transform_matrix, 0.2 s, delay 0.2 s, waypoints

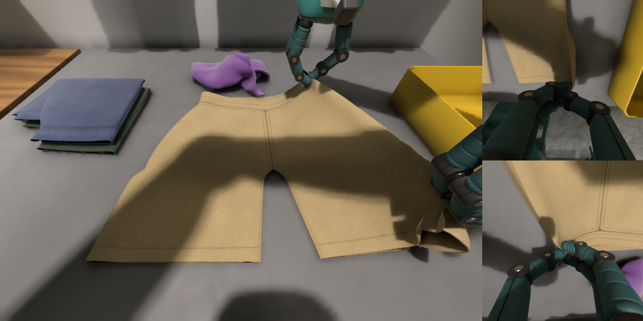R 540 -125 847, 0 0 -100, 0 100 0, 0, tips 0 -5 141, 12 6 144, -12 7 144. L 272 -197 868, 0 0 -100, 0 -100 0, 0, tips 0 -4 140, 12 4 143, -12 4 141. Base. Head 0 50. Camera 185 0 1030, 64 0 -77, 0 -100 0
right matrix: -1.000 -0.001 0.001 0.540 -0.001 1.000 -0.001 -0.125 -0.001 -0.001 -1.000 0.847; gripper: 0.000; thumb: 0.000 -0.005 0.141; index: 0.012 0.006 0.144; middle: -0.012 0.007 0.144
left matrix: 1.000 0.002 -0.001 0.272 0.002 -1.000 -0.002 -0.197 -0.001 0.002 -1.000 0.868; gripper: 0.000; thumb: 0.000 -0.004 0.140; index: 0.012 0.004 0.143; middle: -0.012 0.004 0.141
base: 0.000 0.000 0.000
head: 0.000 0.871

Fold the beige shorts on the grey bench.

right matrix: -1.000 0.000 0.001 0.540 0.000 1.000 0.000 -0.125 -0.001 0.000 -1.000 0.847; thumb: 0.000 0.016 0.127; index: 0.012 -0.013 0.134; middle: -0.012 -0.012 0.134
left matrix: 1.000 0.000 0.000 0.272 0.000 -1.000 0.000 -0.196 0.000 0.000 -1.000 0.870; thumb: 0.000 -0.021 0.126; index: 0.012 0.019 0.132; middle: -0.012 0.020 0.133
head: 0.000 0.860
